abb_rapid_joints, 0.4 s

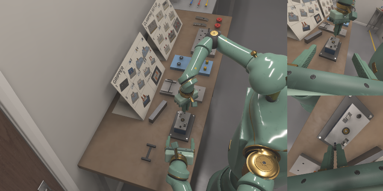R joints 101 35 -98 118 -121 100 -88, 401 -114 102, 0 1 -100, 63 78 1, 9. L joints 98 79 -105 135 -44 27 -77, 366 128 194, 17 -92 -34, -98 -18 -1, 90. Torso joints 330. Base. Camera 244 732 1219, 27 -59 -76, -94 -33 -7
T_ROB_R: MoveAbsJ [100.8,35.0,-97.8,118.4,-121.0,99.9,-88.4], vmax, fine, tool0;
T_ROB_R: g_MoveTo 8.7;
T_ROB_L: MoveAbsJ [97.8,78.9,-105.2,135.1,-44.1,27.3,-76.6], vmax, fine, tool0;
T_ROB_L: g_MoveTo 89.6;
Set_torso [329.8];
Set_base [0.0,0.0,0.0];

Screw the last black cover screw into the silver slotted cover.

T_ROB_R: MoveAbsJ [99.5,34.9,-98.6,118.1,-122.1,98.7,-87.8], vmax, fine, tool0;
T_ROB_R: g_MoveTo 0.3;
